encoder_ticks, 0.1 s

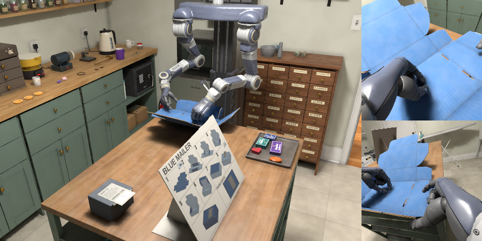R joints 1 -34 20 105 81 -55 -32, 311 -144 914, 14 78 -61, 99 -11 8, 54, tips 15 0 124, 15 93 125, 6 44 74, -10 40 66, -21 39 59. L joints -24 -8 7 104 19 -60 4, 383 33 897, -12 -33 -94, -96 28 2, 2, tips 16 -34 124, 16 -58 125, 6 -44 74, -10 -40 66, -22 -39 60. Torso joints 709. Base. Camera 1812 740 1685, -78 -44 -45, -48 88 -2
2054,1664,2275,3238,2969,1421,1683,54,15,0,124,15,93,125,6,44,74,-10,40,66,-21,39,59,1779,1957,2124,3235,2265,1364,2093,2,16,-34,124,16,-58,125,6,-44,74,-10,-40,66,-22,-39,60,709,0,0,2048

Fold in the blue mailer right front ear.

2038,1714,2262,3234,2917,1435,1745,54,15,0,124,15,94,125,6,44,73,-10,40,65,-21,39,59,1779,1952,2122,3212,2263,1382,2088,3,15,-34,125,15,-60,126,6,-44,74,-10,-40,65,-21,-39,59,708,0,0,2048
